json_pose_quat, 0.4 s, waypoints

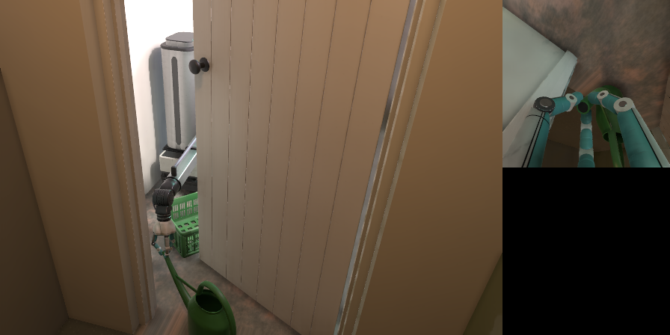R 124 -1018 251, 10 -29 -95, 99 15 6, 15, tips 0 -14 146, 11 5 146, -18 10 146. Camera 750 -2188 1435, -19 84 -50, 97 25 5
{"arm": {"position": [0.124, -1.018, 0.251], "rotation": [0.135, 0.646, 0.747, -0.079], "gripper": 0.015, "thumb": [0.000, -0.014, 0.146], "index": [0.011, 0.005, 0.146], "middle": [-0.018, 0.010, 0.146]}}

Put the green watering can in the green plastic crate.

{"arm": {"position": [0.087, -0.958, 0.251], "rotation": [0.130, 0.681, 0.716, -0.088], "gripper": 0.001, "thumb": [0.000, 0.004, 0.135], "index": [-0.012, -0.006, 0.129], "middle": [0.008, -0.005, 0.129]}}
